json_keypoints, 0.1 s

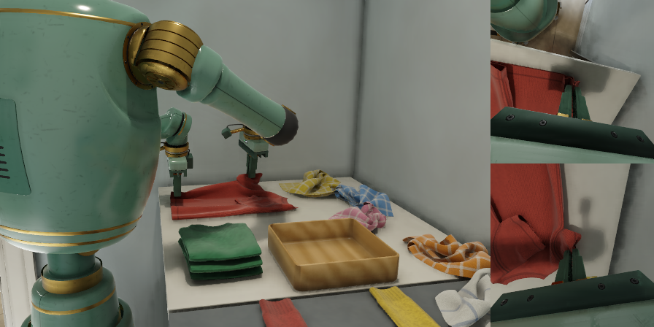R 572 -135 869, 12 14 -98, 57 80 18, 4. L 393 13 834, 14 13 -98, 72 66 19, 4. Base. Camera -595 -769 1222, 85 48 -24, 49 -87 1
{"right": {"points": [557.0, -151.4, 986.5, 564.8, -144.3, 866.4, 578.2, -125.2, 870.8]}, "left": {"points": [375.8, -2.2, 952.1, 401.9, 21.4, 836.7, 384.3, 5.2, 832.0]}, "base": [0.0, 0.0, 0.000]}

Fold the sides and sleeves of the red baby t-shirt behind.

{"right": {"points": [539.2, -166.9, 992.3, 551.1, -154.7, 872.8, 567.1, -136.5, 878.9]}, "left": {"points": [367.9, -9.4, 954.2, 399.1, 18.3, 840.9, 380.5, 1.2, 834.6]}, "base": [0.1, 0.0, 0.000]}
